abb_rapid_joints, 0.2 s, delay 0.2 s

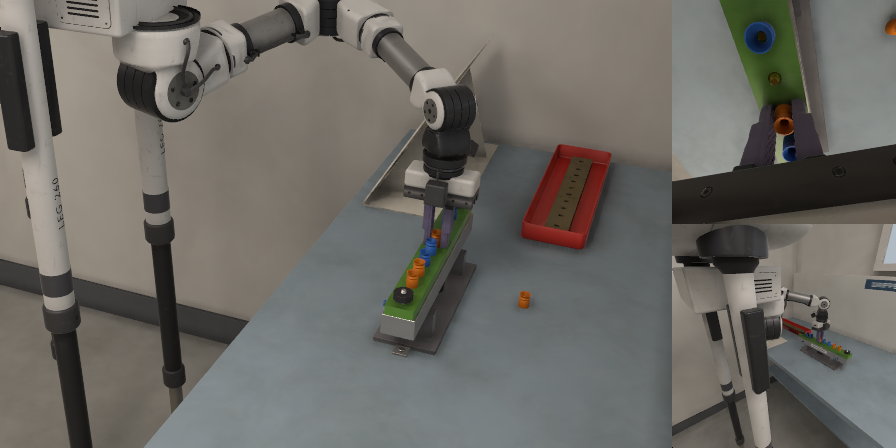R joints -69 101 99 115 83 77 47, 676 93 113, 0 -1 -100, 100 -2 0, 17. Torso joints 685. Base. Camera 921 -1127 797, -29 83 -47, 94 34 3
MoveAbsJ [-68.6,101.3,98.7,114.7,82.6,77.3,47.0], vmax, fine, tool0;
g_MoveTo 16.8;
Set_torso [684.6];
Set_base [0.0,0.0,0.0];

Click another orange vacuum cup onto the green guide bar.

MoveAbsJ [-68.4,101.1,98.8,114.5,82.7,77.2,47.1], vmax, fine, tool0;
g_MoveTo 32.8;
Set_base [-0.1,-0.1,0.0];
